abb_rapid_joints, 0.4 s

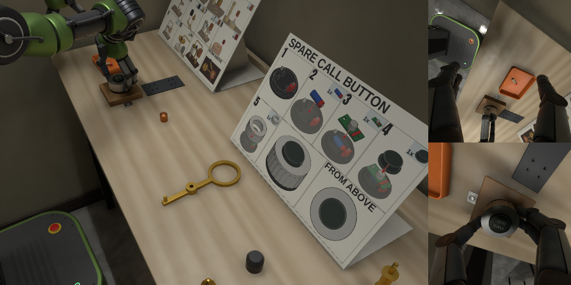R joints -24 16 65 40 -85 82, 475 36 44, 0 0 -100, 46 -89 0, 50, tips 0 -34 145, 12 33 146, -12 33 146. L joints 1 -17 113 -15 -59 -157, 416 249 117, 0 0 -100, 94 35 0, 126, tips 0 75 145, 12 -74 147, -12 -74 147. Torso joints 790. Base. Camera 202 -907 683, 39 62 -68, 84 -54 0
T_ROB_R: MoveAbsJ [-24.5,15.5,65.1,40.1,-84.8,81.8], vmax, fine, tool0;
T_ROB_R: g_MoveTo 50.0;
T_ROB_R: Set_thumb [0.0,-34.0,144.8];
T_ROB_R: Set_index [11.5,33.3,146.0];
T_ROB_R: Set_middle [-11.5,32.9,146.3];
T_ROB_L: MoveAbsJ [0.8,-17.3,113.3,-14.6,-58.7,-156.9], vmax, fine, tool0;
T_ROB_L: g_MoveTo 126.1;
T_ROB_L: Set_thumb [0.0,75.4,145.3];
T_ROB_L: Set_index [11.5,-74.2,146.7];
T_ROB_L: Set_middle [-11.5,-73.9,146.6];
Set_torso [790.1];
Set_base [0.0,0.0,0.0];

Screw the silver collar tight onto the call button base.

T_ROB_R: MoveAbsJ [-25.3,9.8,72.7,38.7,-68.1,105.2], vmax, fine, tool0;
T_ROB_R: g_MoveTo 35.0;
T_ROB_R: Set_thumb [0.0,-11.6,138.9];
T_ROB_R: Set_index [11.5,13.9,141.4];
T_ROB_R: Set_middle [-11.5,13.4,141.6];
T_ROB_L: Set_thumb [0.0,74.5,145.5];
T_ROB_L: Set_index [11.5,-73.7,146.8];
T_ROB_L: Set_middle [-11.5,-73.5,146.7];
Set_base [0.2,0.0,0.0];
